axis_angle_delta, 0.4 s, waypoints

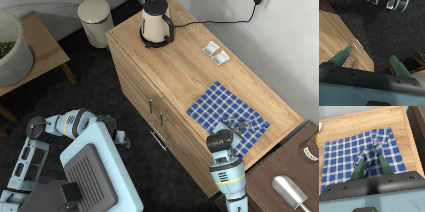R 561 -573 585, 56 -43 -71, -61 -79 0, 42. L 426 -70 607, 0 0 -100, 0 100 0, 110. Camera 121 -319 1767, 39 7 -92, 12 -99 -2

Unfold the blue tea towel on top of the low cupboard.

right position: -6.3 -1.9 -1.4; rotation: 0.43 0.47 -0.77 0.3
left position: 0.0 0.0 0.0
